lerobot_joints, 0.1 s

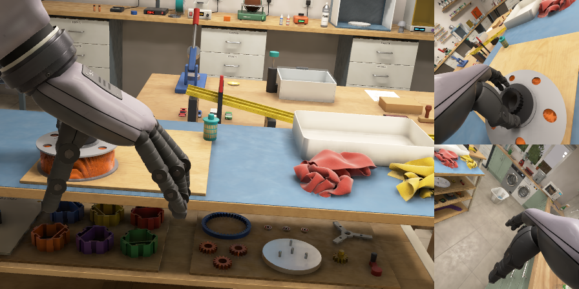R joints -44 117 120 18 -27 101, 487 -386 320, 0 0 -100, 100 0 0, 96, tips 15 -12 123, 26 105 124, 5 106 125, -16 106 122, -40 102 103. L joints -6 20 98 -4 -64 45, 440 440 108, 0 -2 -100, -81 -59 1, 69, tips 15 -5 125, 24 -89 126, 5 -89 125, -11 -40 66, -27 -38 59. Torso joints 801. Base. Camera 462 -867 557, 24 91 -35, 97 -23 6
{"right_j1.pos": -43.7, "right_j2.pos": 117.3, "right_j3.pos": 120.4, "right_j4.pos": 18.3, "right_j5.pos": -27.4, "right_j6.pos": 101.2, "right_grip.pos": 100, "right_thumb_x.pos": 15.0, "right_thumb_y.pos": -12.0, "right_thumb_z.pos": 123.1, "right_index_x.pos": 25.9, "right_index_y.pos": 105.4, "right_index_z.pos": 124.4, "right_middle_x.pos": 5.0, "right_middle_y.pos": 106.2, "right_middle_z.pos": 125.3, "right_ring_x.pos": -16.1, "right_ring_y.pos": 106.2, "right_ring_z.pos": 121.7, "right_little_x.pos": -39.7, "right_little_y.pos": 102.0, "right_little_z.pos": 103.2, "left_j1.pos": -6.0, "left_j2.pos": 20.1, "left_j3.pos": 98.1, "left_j4.pos": -4.1, "left_j5.pos": -63.7, "left_j6.pos": 44.7, "left_grip.pos": 71, "left_thumb_x.pos": 14.9, "left_thumb_y.pos": -5.0, "left_thumb_z.pos": 124.6, "left_index_x.pos": 24.3, "left_index_y.pos": -88.5, "left_index_z.pos": 125.6, "left_middle_x.pos": 5.0, "left_middle_y.pos": -88.5, "left_middle_z.pos": 125.2, "left_ring_x.pos": -11.3, "left_ring_y.pos": -39.9, "left_ring_z.pos": 65.9, "left_little_x.pos": -27.1, "left_little_y.pos": -37.8, "left_little_z.pos": 59.2, "t1.pos": 800.8, "forward.pos": 0.0, "left.pos": 0.0, "turn_left.pos": 0.0}

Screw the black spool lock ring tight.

{"right_j1.pos": -43.7, "right_j2.pos": 117.3, "right_j3.pos": 120.4, "right_j4.pos": 18.3, "right_j5.pos": -27.3, "right_j6.pos": 101.2, "right_grip.pos": 100, "right_thumb_x.pos": 15.0, "right_thumb_y.pos": -11.9, "right_thumb_z.pos": 123.1, "right_index_x.pos": 25.9, "right_index_y.pos": 105.4, "right_index_z.pos": 124.4, "right_middle_x.pos": 5.0, "right_middle_y.pos": 106.2, "right_middle_z.pos": 125.3, "right_ring_x.pos": -16.1, "right_ring_y.pos": 106.2, "right_ring_z.pos": 121.8, "right_little_x.pos": -39.7, "right_little_y.pos": 102.0, "right_little_z.pos": 103.2, "left_j1.pos": 0.3, "left_j2.pos": 12.6, "left_j3.pos": 91.6, "left_j4.pos": -21.2, "left_j5.pos": -75.8, "left_j6.pos": 66.9, "left_grip.pos": 71, "left_thumb_x.pos": 14.6, "left_thumb_y.pos": -4.7, "left_thumb_z.pos": 124.7, "left_index_x.pos": 24.4, "left_index_y.pos": -88.3, "left_index_z.pos": 125.6, "left_middle_x.pos": 5.0, "left_middle_y.pos": -88.4, "left_middle_z.pos": 125.2, "left_ring_x.pos": -11.4, "left_ring_y.pos": -39.9, "left_ring_z.pos": 65.8, "left_little_x.pos": -27.1, "left_little_y.pos": -37.8, "left_little_z.pos": 59.3, "t1.pos": 800.8, "forward.pos": 0.1, "left.pos": 0.2, "turn_left.pos": 0.0}
